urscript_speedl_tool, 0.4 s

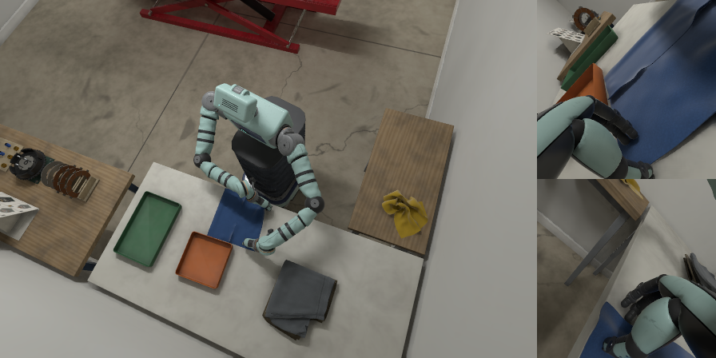R -177 1567 448, -2 100 1, 85 2 -53, 36, tips 12 15 105, 18 70 105, 3 57 105. L -246 1566 246, -4 100 1, 98 4 -20, 31, tips 12 -9 105, 18 -52 106, 4 -54 105. Base. Camera 1580, -9 93 36, 99 10 0

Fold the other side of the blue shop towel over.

speedl(in_tool([0.000, 0.000, 0.000, 0.00, 0.00, 0.00]), a=5) # right
rq_move(203) # right
set_thumb([0.000, 0.009, -0.002]) # right
set_index([0.000, 0.000, 0.000]) # right
set_middle([0.000, -0.014, 0.000]) # right
speedl(in_tool([0.000, 0.000, 0.000, 0.00, 0.00, 0.00]), a=5) # left
rq_move(223) # left
set_thumb([0.000, 0.000, 0.000]) # left
set_index([0.000, 0.020, -0.002]) # left
set_middle([0.000, 0.015, 0.000]) # left
set_base([0.000, 0.000, 0.000])
